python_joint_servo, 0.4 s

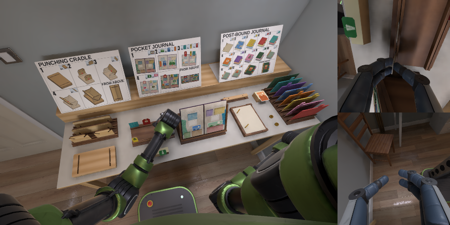R joints 66 -5 114 128 80 5, 59 -604 998, -71 -1 -71, 3 100 -4, 21, tips 0 -20 145, 12 18 147, -12 18 146. L joints -41 11 90 -23 -74 -133, 472 -87 892, -8 -6 -100, 99 6 -9, 0, tips 0 6 146, 12 -8 147, -12 -8 147. Torso joints 712. Base. Camera 100 -14 1704, 52 -9 -85, -18 -98 0
right.servo_j([1.155, -0.092, 1.998, 2.240, 1.394, 0.080])
right.gripper.move(0.021)
right.move_thumb(0.000, -0.020, 0.145)
right.move_index(0.012, 0.018, 0.147)
right.move_middle(-0.012, 0.018, 0.146)
left.servo_j([-0.722, 0.192, 1.569, -0.404, -1.293, -2.319])
left.gripper.move(0.000)
left.move_thumb(0.000, 0.006, 0.146)
left.move_index(0.012, -0.008, 0.147)
left.move_middle(-0.012, -0.008, 0.147)
torso.move(0.712)
base.move(0.000, 0.000, 0.000)

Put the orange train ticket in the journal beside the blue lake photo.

right.move_thumb(0.000, -0.020, 0.146)
right.move_index(0.012, 0.019, 0.147)
right.move_middle(-0.012, 0.019, 0.146)
left.servo_j([-0.721, 0.194, 1.596, -0.401, -1.319, -2.332])
left.move_thumb(0.000, 0.000, 0.143)
left.move_index(0.012, -0.003, 0.145)
left.move_middle(-0.012, -0.003, 0.145)
